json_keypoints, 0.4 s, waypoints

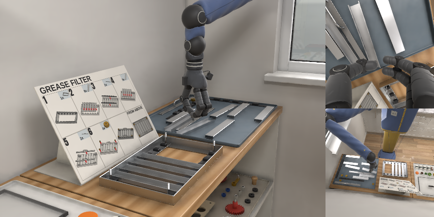R 698 -190 78, 1 -1 -100, -90 43 -1, 11, tips 0 -17 158, 15 17 160, -15 17 160. Base. Camera 56 973 488, 54 -80 -28, -83 -56 -1
{"arm": {"points": [697.4, -189.5, 197.8, 712.2, -196.9, 78.0, 684.3, -183.5, 77.7], "thumb": [0.0, -16.8, 157.7], "index": [15.2, 16.7, 159.6], "middle": [-15.2, 16.6, 159.7]}, "base": [0.0, 0.0, 0.000]}

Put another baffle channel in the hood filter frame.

{"arm": {"points": [716.8, -274.2, 172.7, 742.2, -277.5, 52.9, 692.8, -272.2, 52.5], "thumb": [0.0, -26.7, 158.6], "index": [15.2, 25.7, 160.5], "middle": [-15.2, 25.5, 160.6]}}
